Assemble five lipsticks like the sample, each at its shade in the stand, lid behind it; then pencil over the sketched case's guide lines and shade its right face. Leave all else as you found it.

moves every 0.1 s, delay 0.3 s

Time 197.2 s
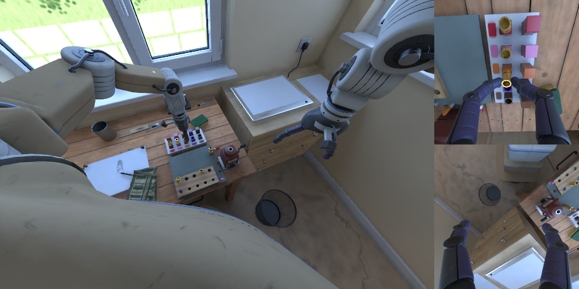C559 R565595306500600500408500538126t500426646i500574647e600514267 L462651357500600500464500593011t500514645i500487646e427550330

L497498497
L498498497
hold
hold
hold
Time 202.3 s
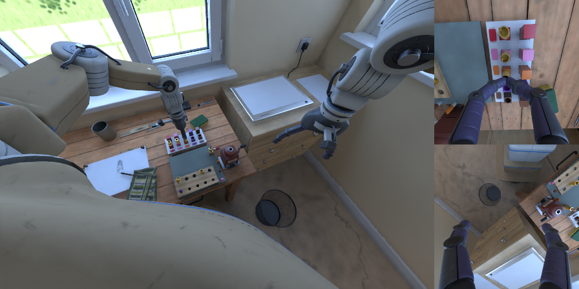C558 R566595306500600500408500538126t500426646i500574647e600514268 L460648357500600500464500593000t500505645i500494646e424548330

L510488479t500495497i500510495
L514495472t500502499i500501498
L516497469t500506500i500495500
L517497468t500507501i500493501
L518498468t500506501i500493501
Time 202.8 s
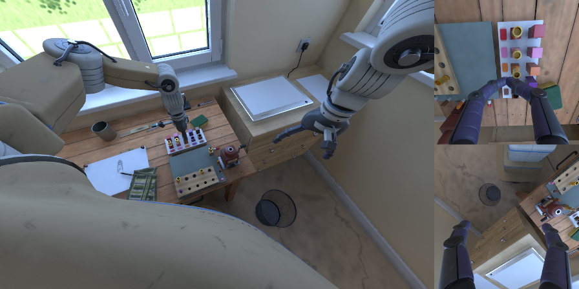C559 R566595306500600500408500538126t500426646i500574647e600514267 L463645351500600500464500593000t500506645i500494646e423546330

L518499469t500505501i500494501
L517499469t500503500i500496500
L517498468t500504500i500496500
L517499468
L516500468t500503500i500497500
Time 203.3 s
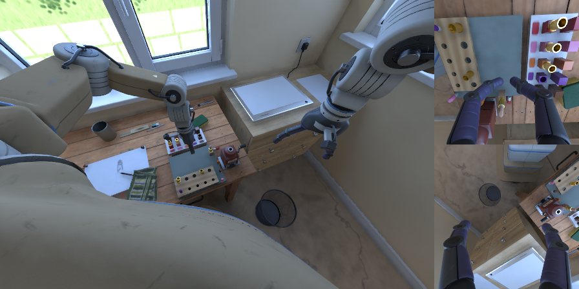C558 R566595306500600500408500538126t500426646i500574647e600514268 L472645334500600500464500593012t500515646i500486647e426548330

L516500468t500502500e523504501
L515501470i500498500
L511508479t500501500
L506515488
L502513495
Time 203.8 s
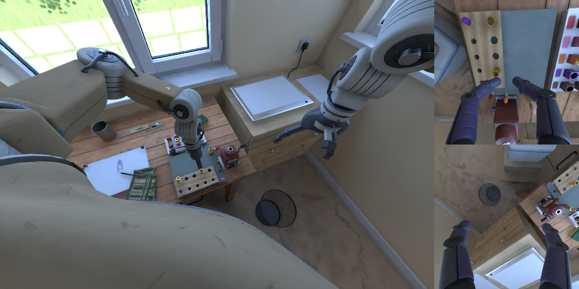C558 R566594306500600500408500538126t500426646i500574647e600514268 L480645319500600500464500593020t500519646i500482647e435551331

L500507498
L500504499
L499504499
L499504499
L500504499
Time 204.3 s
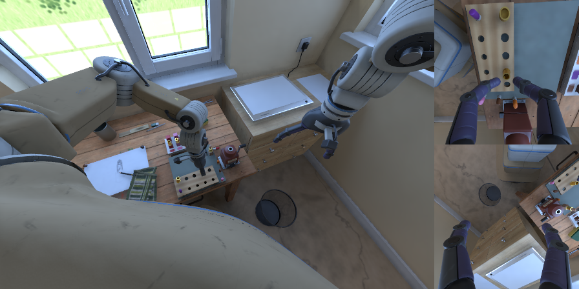C558 R565594306500600500408500538126t500426646i500574647e600514268 L483650313500600500464500593022t500519646i500481647e440555330

hold
hold
hold
L500502499
L500505499
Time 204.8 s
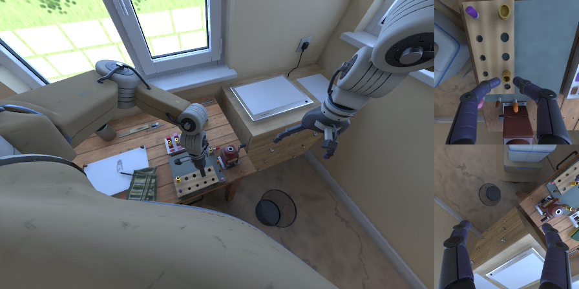C558 R565594306500600500408500538126t500426646i500574647e600514268 L483652313500600500464500593022t500519646i500481647e440557329

L500505499
L500503499
L501503499
L501503499
L500503499
L500503499
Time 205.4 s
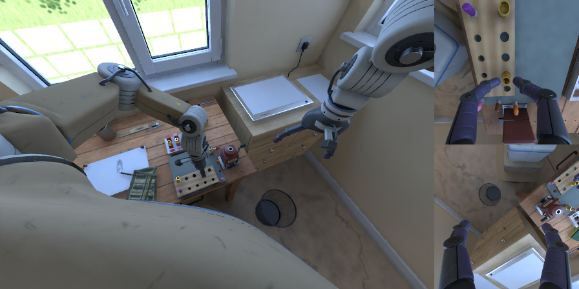C558 R565594306500600500408500538126t500426646i500574647e600514268 L483655313500600500464500593022t500519646i500481647e440558329

hold
hold
hold
L499499498t500495500i500506500
hold
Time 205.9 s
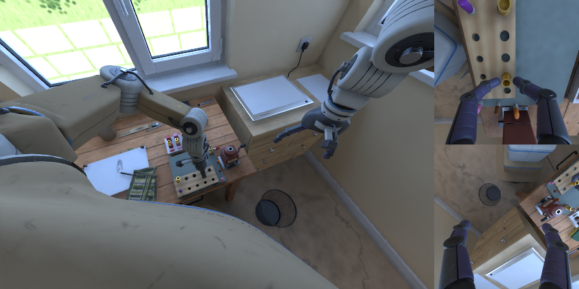C558 R565594306500600500408500538126t500426646i500574647e600514268 L484657314500600500464500593022t500519646i500481647e440560328

Lt500495500
hold
Lt500496499i500506498
Lt500494497i500510496
hold
Lt500493497i500510496
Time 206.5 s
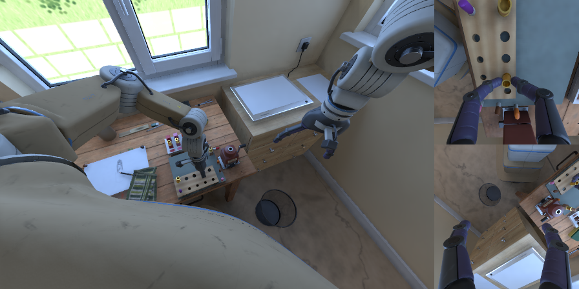C558 R565594306500600500408500538126t500426646i500574647e600514268 L483657313500600500464500593014t500515647i500485647e440560328

Lt500494498
L499499499
hold
hold
L500498499
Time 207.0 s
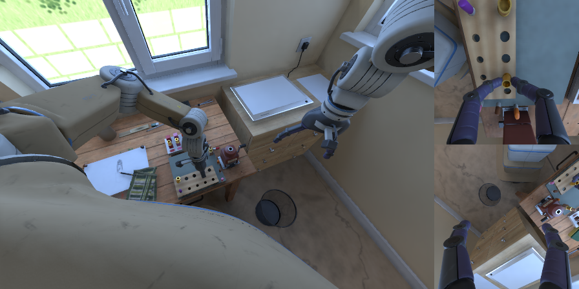C558 R565594306500600500408500538126t500426646i500574647e600514268 L483657313500600500464500593012t500515646i500486647e440560328

hold
L500494499
L500485499
L500479499
L500478500
L499479501
